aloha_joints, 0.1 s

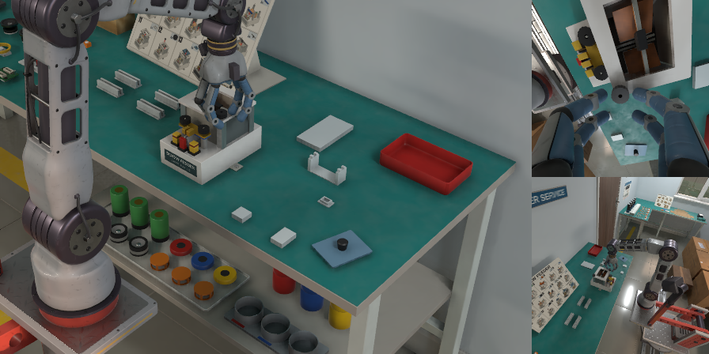R joints 4 0 112 -4 69 14, 713 -42 154, -2 -7 -100, 96 -28 0, 35, tips 18 -25 147, 18 25 147, -18 25 146, -18 -25 147. Torso joints 156. Base. Camera -389 -1053 1100, 62 51 -59, 64 -76 2
[0.063, -0.002, 1.962, -0.073, 1.198, 0.249, 0.28, 0.018, -0.025, 0.147, 0.018, 0.025, 0.147, -0.018, 0.025, 0.146, -0.018, -0.025, 0.147, 0.156, 0.000, 0.000, 0.000]

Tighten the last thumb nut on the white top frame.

[0.063, -0.003, 1.960, -0.076, 1.189, 0.067, 0.27, 0.018, -0.025, 0.147, 0.018, 0.025, 0.147, -0.018, 0.025, 0.147, -0.018, -0.025, 0.146, 0.156, 0.000, 0.000, 0.000]
